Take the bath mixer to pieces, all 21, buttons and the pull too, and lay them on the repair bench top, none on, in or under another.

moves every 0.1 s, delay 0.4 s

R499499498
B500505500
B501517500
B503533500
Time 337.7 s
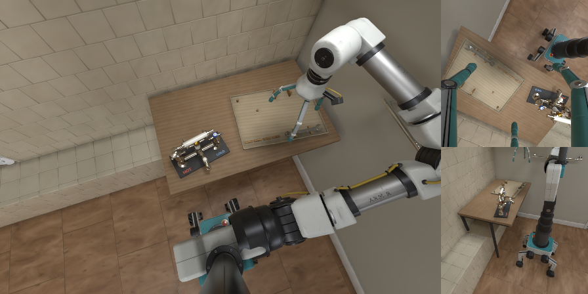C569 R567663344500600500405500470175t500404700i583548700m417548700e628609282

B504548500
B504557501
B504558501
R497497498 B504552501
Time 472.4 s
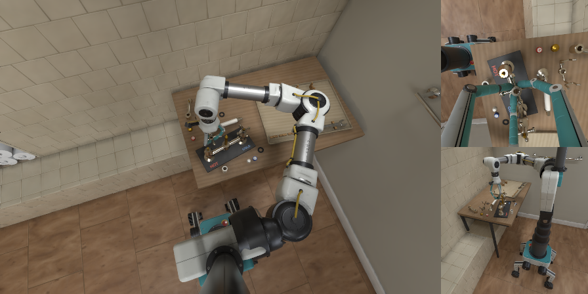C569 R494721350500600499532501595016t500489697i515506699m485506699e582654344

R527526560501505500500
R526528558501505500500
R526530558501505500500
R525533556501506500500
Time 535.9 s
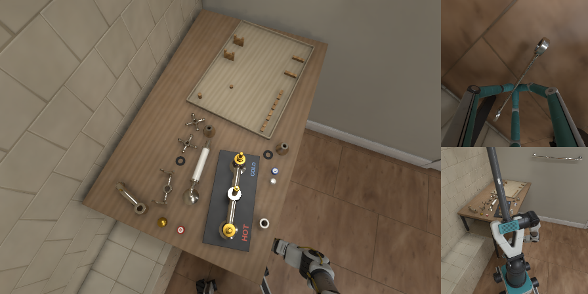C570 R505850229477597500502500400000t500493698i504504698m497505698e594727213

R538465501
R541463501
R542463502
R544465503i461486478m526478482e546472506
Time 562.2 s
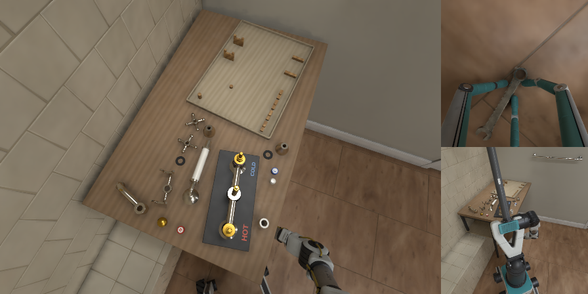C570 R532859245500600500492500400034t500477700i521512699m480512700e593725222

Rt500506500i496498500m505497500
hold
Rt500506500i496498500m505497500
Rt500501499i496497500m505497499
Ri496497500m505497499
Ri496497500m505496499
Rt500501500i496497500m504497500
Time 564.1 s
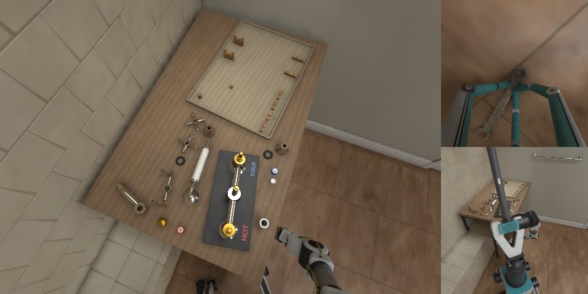C570 R532859246500600500492500400006t500486697i504506698m496506698e594725222

hold
R500497499
R500495499
R500492499
R499488499
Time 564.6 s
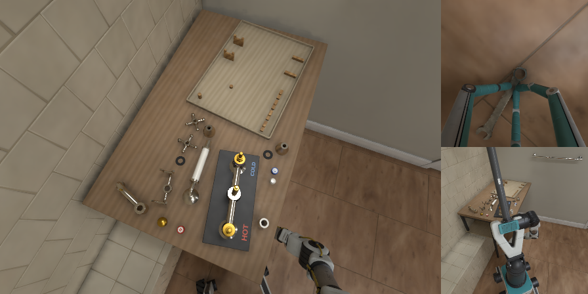C570 R532859246500600501492501400006t500486697i504506698m496507698e594725222

R499484500t500516494i482487490m518487490
R498482500
R498481500
R497481500i483488491
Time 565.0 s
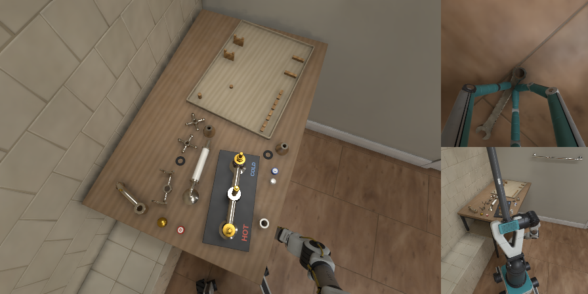C570 R532857245500600500492500400006t500485698i504505698m496505698e595724222

R497483500
R496485500
R497490500
hold
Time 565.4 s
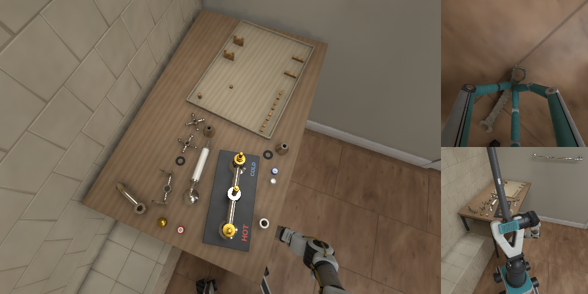C570 R531852245500600500492500400005t500485698i503504697m496505698e598723223

R500497500
hold
hold
R499494500
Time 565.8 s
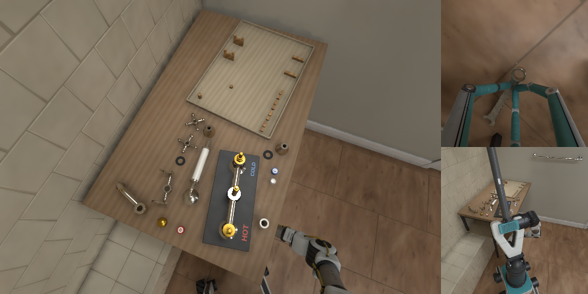C570 R530848245500600500492500400005t500485698i503504697m496505698e600722223

R497490500
R495485500
R493482500
R491478500
R489476500
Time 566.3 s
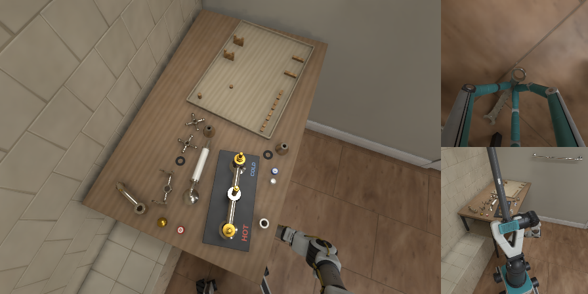C570 R530847245500600500492500400005t500485698i503504697m496505697e600722223

R488476501
R487476501m515493493
R485477501m507498498
R485479501t500512497i489488494m502499502
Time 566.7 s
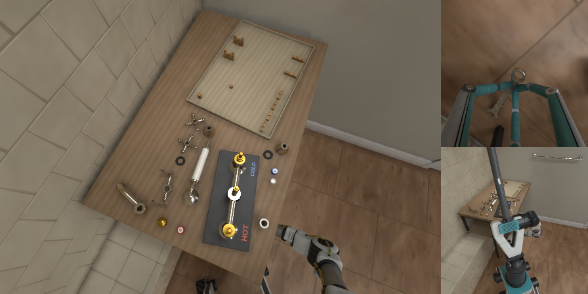C570 R527841246500600500492500400003t500486698i503506698m497500696e601721224

R484481501
R486484501t500496504i513502505m480511511
Rt500498503
Rm481511509
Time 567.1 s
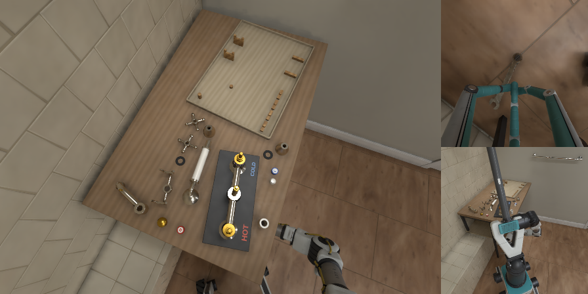C570 R523833246500600500492500400005t500493696i495502694m512493688e601720226

Rt500502500
Rt500501500i501499500m494504502
R498500501500499500500t500494500i506503500m493505501
R494502503t500488500i510506500m489507500
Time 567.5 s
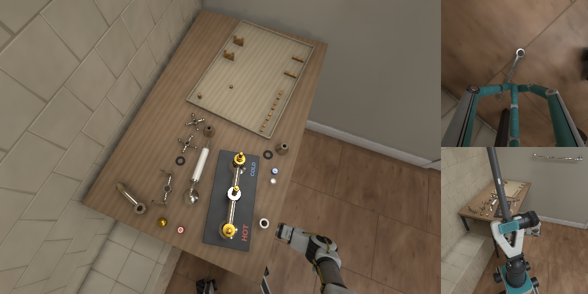C570 R519830246500600500492500400003t500490700i508506700m497501698e599720227

R489507506500497500500t500487500i511506500m489506500
R485512508500496500500
R486519507500496500500t500497500
R491525504
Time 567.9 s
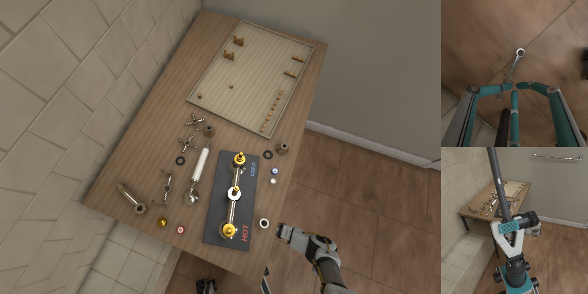C570 R519830247500600500493500400018t500484700i513508700m487508700e599721227

R496532502
R499537501
R499536500501500500500
R500532500
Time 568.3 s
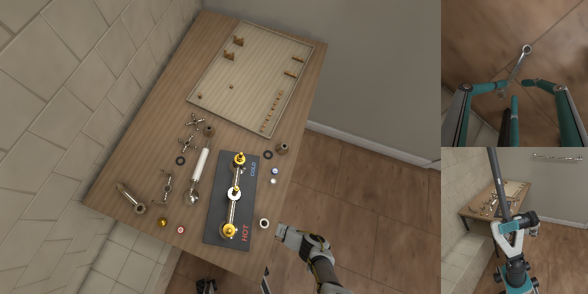C570 R514836249500600499497499400034t500476700i520511700m480511700e592722228

R501524500
R501517500
R501509500
hold
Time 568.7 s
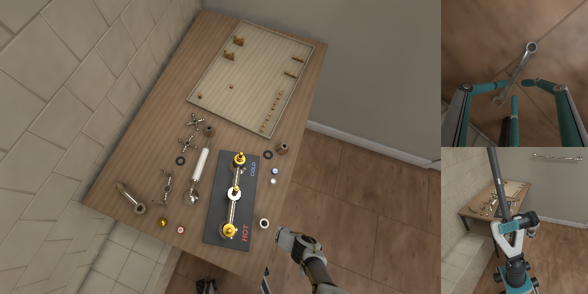C570 R514848249500600500497500400034t500476700i520512700m480511700e585724226

hold
hold
R500504499
R500510499
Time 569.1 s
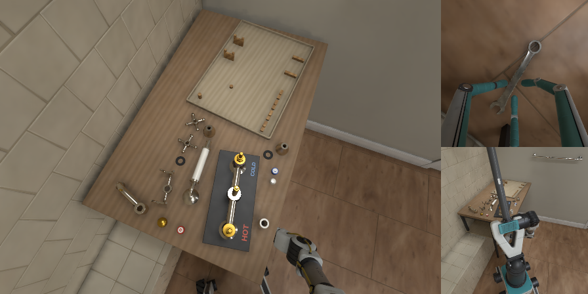C570 R514853249500600500497500400034t500476700i520512700m480511700e582725225

R500513499
R500513500
R500510500
R499508500
R500506500
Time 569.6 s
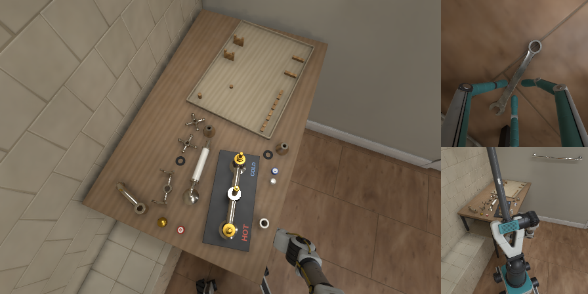C570 R514855249500600500497500400034t500476700i520512700m480511700e580726225

R500505500
R500503500
hold
hold
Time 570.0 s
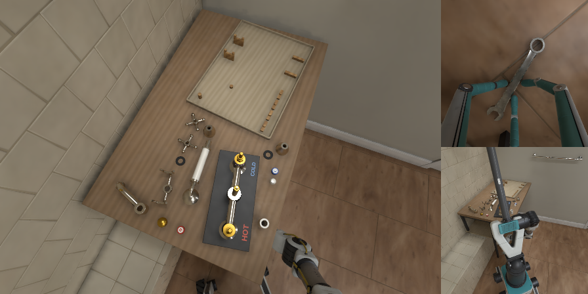C570 R514859249500600500497500400034t500476700i520512700m480511700e577726224

Rt500503500i498499500m502499500
Rt500505500i493496500m504497500
Ri491495500
Rt500506500m504497500
Rt500501500i495497500m505497500
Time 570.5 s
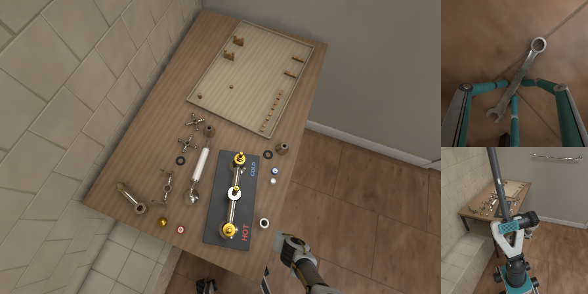C570 R514860249500600500497500400034t500477700i520512699m480512699e576726225

Ri494497500m505497500
hold
Rm505496499
Ri493496499
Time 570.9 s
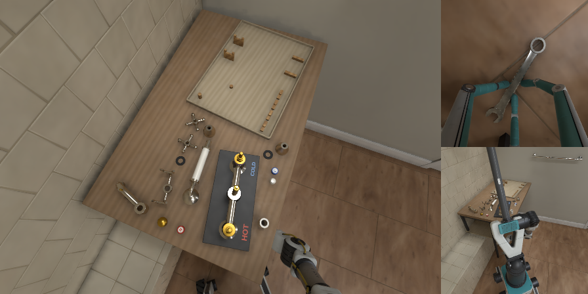C570 R514859249500600500497500400028t500480700i519511701m483510700e577726225

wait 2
Rt500502499i497498499m502498499
Rt500507498i491495497m508495497
Rt500511496i486492495m513492495
Rt500513496i484491494m515490494
Ri489492496
Rt500511497m507491497
Ri495493498
hold
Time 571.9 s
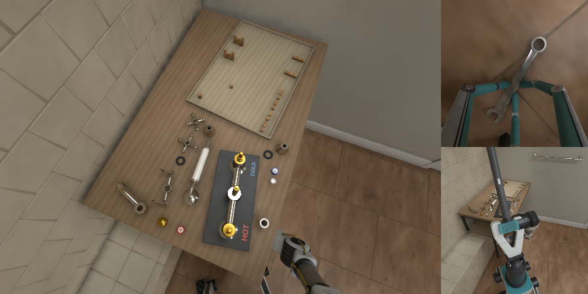C570 R514860249500600500497500400017t500482699i511509698m491509698e576726225

hold
R501499500
R501497500
R501495500t500510498i497494499m504492498
R500494500t500506499i501496500m501494500
R500493499t500507499i499495500m502494499
R500494499t500506499i497494499m504493498
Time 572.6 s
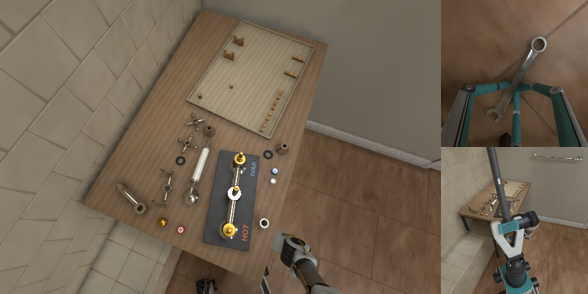C570 R514859249500600500497500400013t500483699i507508697m494509697e577726224

R500493499t500505499i496497499
R501494500t500496502i505503503m493504503
R500495500
hold
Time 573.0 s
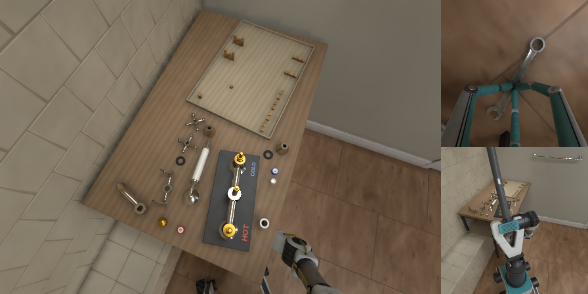C570 R514858249500600500497500400002t500491698i507504697m495503697e578726225

hold
R504494500500494500500t500499500i501501500
R509489500500486500500m499501500
R520486500500470500500t500499500
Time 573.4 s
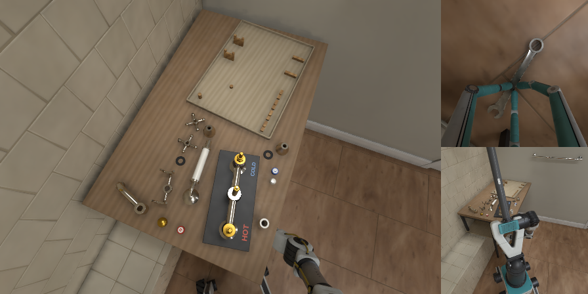C570 R514856249500600500497500400013t500487699i511506700m489506699e579726225

R529486500500456500500
R536488500500445499500
R539491500500441499500
R539495499500439500500
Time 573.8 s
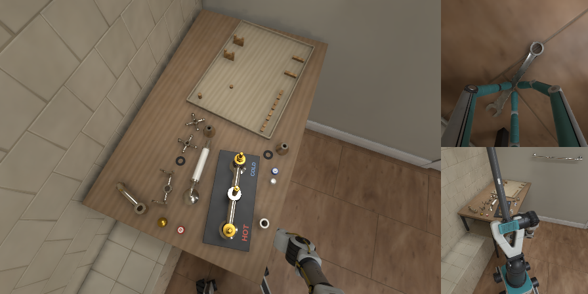C570 R517854249500600500511500401015t500486699i512507700m488507700e584725226

R539498500499439500500
R539501500499440500500
R536503501500444499500
R529506500500457500500
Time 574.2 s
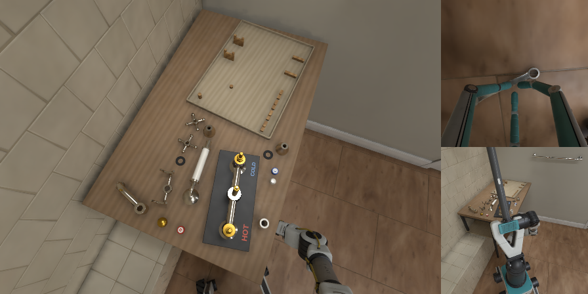C570 R529851250500600501569501428016t500486700i512507700m488507700e595719232

R518507500500471500500
hold
R503502500500494500500
hold
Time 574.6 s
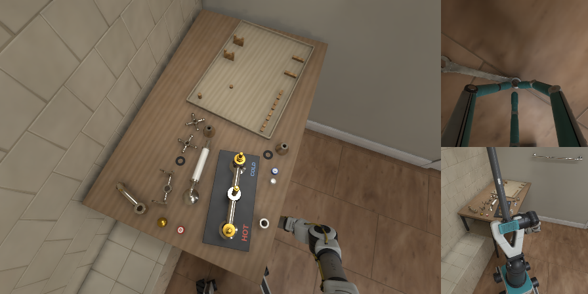C570 R540852250500600501599500484016t500486700i512507700m488507700e601714237

hold
hold
R500500500
R500502500
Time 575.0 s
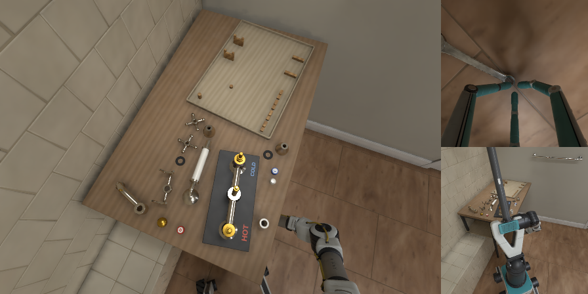C570 R543854250500600500600500496016t500486700i512507700m488507700e602713238

R500505500
R500507500500499500500
R500506501
R500505501
R500502500
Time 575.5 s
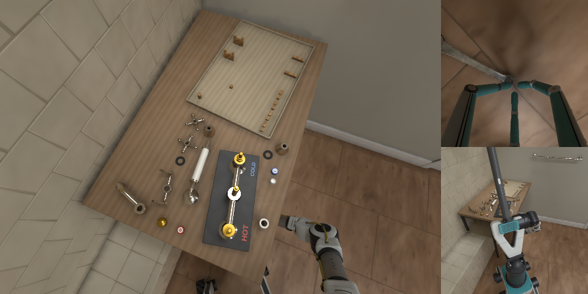C570 R543855250500600500600500496016t500486700i512507700m488507700e601714237

hold
hold
hold
hold
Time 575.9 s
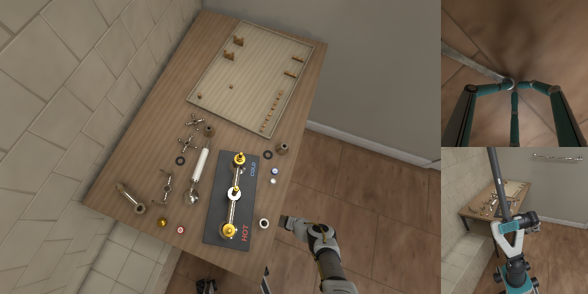C570 R543857250500600500600500497016t500486700i512507700m488507700e599715237

R500500500
R500502500
R500503499
R499503499
R500503499
R500503500
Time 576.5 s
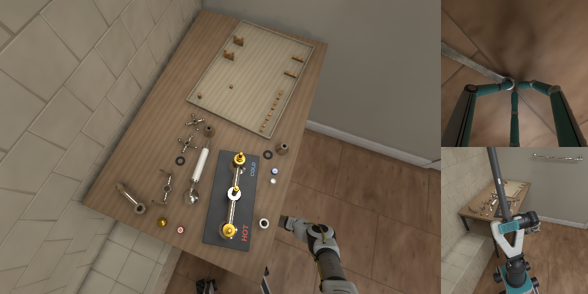C570 R543857250500600500600500497016t500486700i512507700m488507700e599715237

R500503500
R500502500
hold
Ri501500500
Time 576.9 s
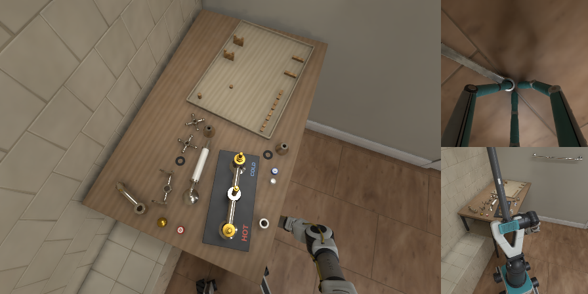C570 R543859250500600500600500497016t500486700i512507700m488507700e598716236

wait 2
Rt500505500i496497500m504497500
hold
Rt500505500
Rt500499500i496498500m505497500
Rt500499500i496498500
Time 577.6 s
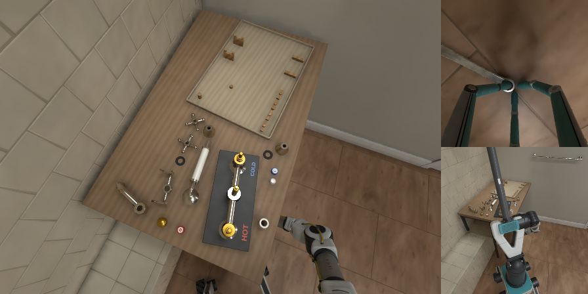C570 R543859250500600500600500497015t500486700i512507699m488508699e597716236

Ri496498500
Ri496498500m505497500
Ri497498500
Ri500500499m505497500
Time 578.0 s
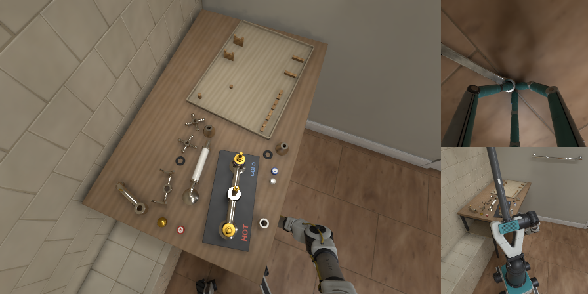C570 R543859250500600500600500497008t500489700i506504699m489507700e597716236

Rm506496500
Ri501500500
Rm506496499
Ri501500500m507496499
hold
R499502502501500500500
hold
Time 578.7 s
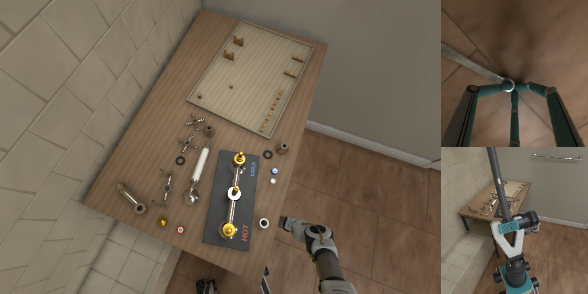C570 R543859250500600499600500497007t500488700i506503699m491506701e597716236

Rm507495499
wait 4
Rt500504499i496498499m507495498
Rt500508497i491495496m512492495
Rt500512495i487492494m517489492
Rt500510496m513492494
Rm511493495
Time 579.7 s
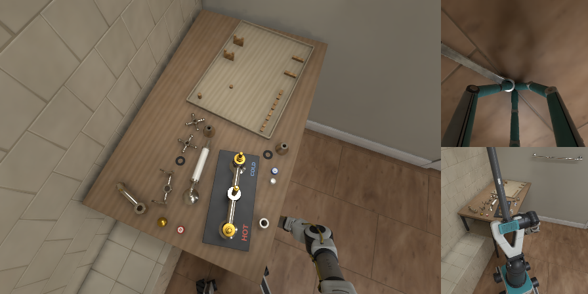C570 R543859250500600499600500497006t500489700i506503699m491506701e597716236

Ri490491495m510493496
hold
hold
R502496500500500499500
R504491501500500498500
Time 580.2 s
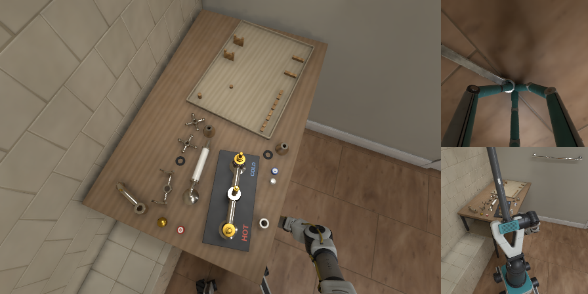C570 R543860250500600500600500497000t500492698i503503698m496503698e597716236

R507488502500500496500
R511486503500500495500
R516485504500500493500
R520484506500499492500i490490495
R523483507500499491500
R527482508500499491500
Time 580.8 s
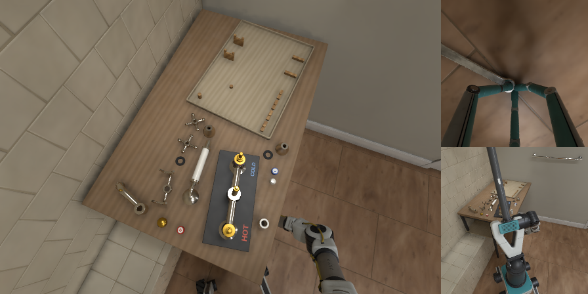C570 R544857251502600500600498497000t500491698i503503698m496503699e598715237

R530481509500499490500
R533480510500499490500
R535480510500498489500
R537480511500498489500
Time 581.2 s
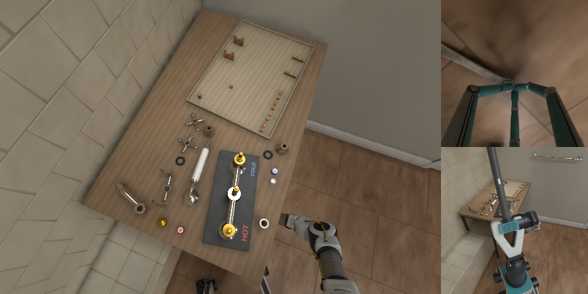C570 R552853252511599500599489498000t500491699i503502698m497503698e602712240

R538479512500498488500i491490495m508493496
R539478513500498487500
R540477513500498487500
R540477513500498487500e506487511
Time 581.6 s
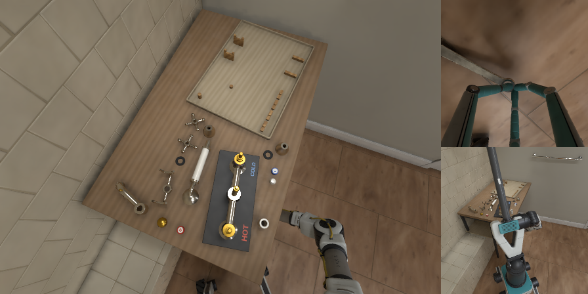C570 R563846256522597500597478500000t500491699i503502698m497503698e606708243

R541478513500498487500
R540478514500498487500
R540478513500498487500
R540478513500498487500
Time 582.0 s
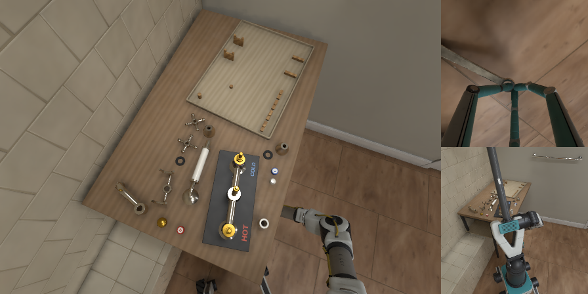C570 R577839260536593501593464502000t500490699i504501698m497502698e610703245

R538479512501497487500i490490495m507494497
R537479512501497487500
R535480512501498487500
R534481511501498487500
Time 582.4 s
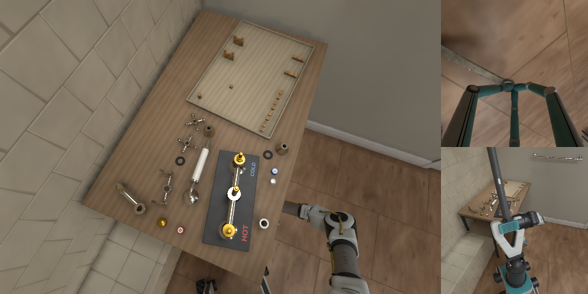C570 R591832265549587502587451504000t500490699i504501698m497502698e612699248

R532482511501498487500
R529482510501498488500
R527483510501498489500
R525484508501498489500t501510497i491489495m506494497
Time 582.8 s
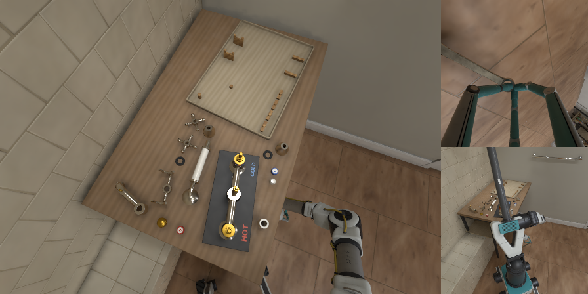C570 R604825269561579505579439506000t500490699i503501698m496502699e614696249

R523486507501498489500
R519486506502498490500
R515488506502498491500
R512488505502499491500
